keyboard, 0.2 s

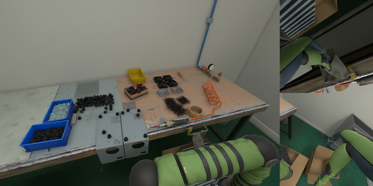R 556 339 111, 0 100 0, 96 0 27, 118, tips 15 -28 141, 23 110 144, 6 110 144. L 401 770 428, -25 -51 83, 7 -86 -51, 0, tips 15 -34 146, 24 -46 145, 6 -45 144. Camera 1414, 0 60 80, 100 0 0

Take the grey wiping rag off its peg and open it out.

L> d3 r18 s16 k6 q4 l4
